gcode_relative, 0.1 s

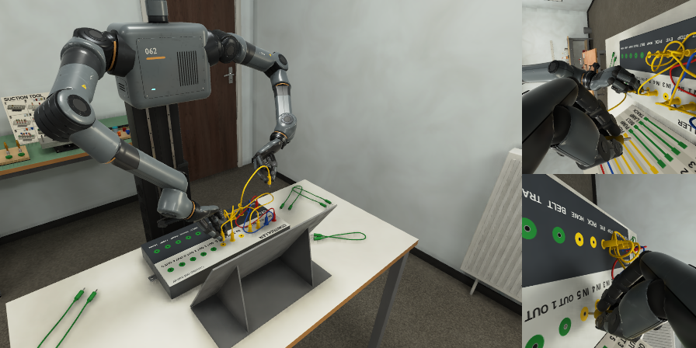R 381 -13 94, 49 33 -81, -57 82 0, 3, tips 16 34 124, 24 52 124, 6 55 125, -14 42 56. L 387 185 246, 67 -32 -67, 43 90 1, 5, tips 16 -33 124, 24 -53 125, 6 -55 125, -13 -42 57. Base. Camera 1104 -448 763, -68 57 -46, 63 77 2

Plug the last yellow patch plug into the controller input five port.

T1 G91 G1 X0.9 Y-0.5 Z-0.2 A-1.2 B0.4 C0.2 S0.0
T2 G91 G1 X0.0 Y0.0 Z0.0 A0.0 B0.0 C0.0 S0.0
